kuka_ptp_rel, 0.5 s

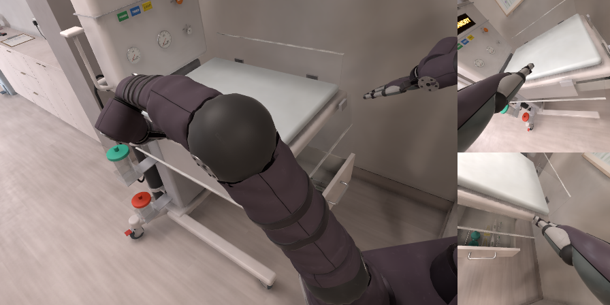R joints -18 9 -7 126 -45 21 31, 550 -181 1021, -7 -1 -100, 97 23 -7, 32, tips 61 119 83, 27 160 110, 4 171 117, -18 161 111, -41 136 96. L joints -7 -3 -41 100 18 47 -63, 447 511 1086, 5 -3 -100, -97 24 -5, 30, tips 61 -119 83, 27 -157 113, 4 -171 116, -18 -161 111, -41 -134 100. Torso joints 520. Camera -196 342 1628, 76 1 -65, -10 -99 -13

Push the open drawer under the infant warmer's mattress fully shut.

R: PTP_REL {A1 4.41, A2 12.86, A3 -9.04, A4 2.16, A5 -5.76, A6 -19.94, A7 -7.37}
R: GRIP(32.1)
L: PTP_REL {A1 21.78, A2 20.16, A3 3.47, A4 -10.25, A5 28.96, A6 11.71, A7 -31.61}
L: GRIP(30.9)
